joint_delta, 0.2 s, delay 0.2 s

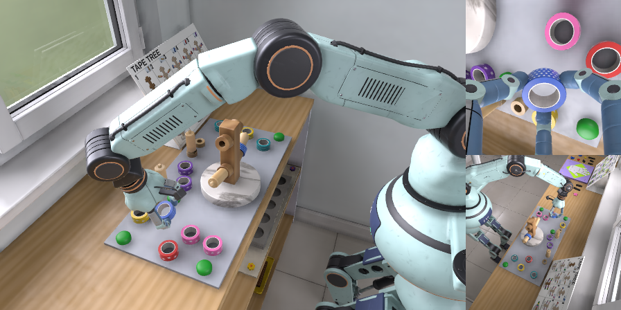R joints -29 56 60 -21 74 -27, 519 229 86, -10 -37 -92, 39 84 -38, 38, tips 0 -26 145, 24 14 145, -23 14 146. Torso joints 255. Base. Camera 147 674 708, 31 -71 -63, -92 -40 -1

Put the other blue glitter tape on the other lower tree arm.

R463525486399628478485t500528486i465480477m535479475
